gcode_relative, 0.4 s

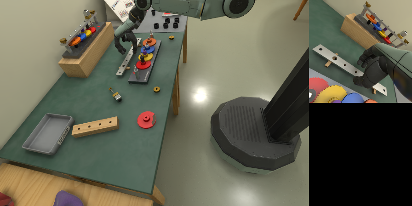R 790 4 864, 3 0 -100, 100 -6 3, 42, tips 19 26 148, 31 87 150, 8 87 150, -13 48 80. Base. Camera 448 663 1310, 24 -58 -78, -97 -20 -15

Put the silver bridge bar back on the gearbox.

G91 G1 X0.1 Y0.0 Z-8.9 A0.0 B0.0 C0.0 S38.8
M100 (thumb) 0.6 -0.1 -0.2
M100 (index) 0.0 -0.7 0.0
M100 (middle) 0.0 -1.0 0.1
M100 (ring) 0.0 0.0 0.3
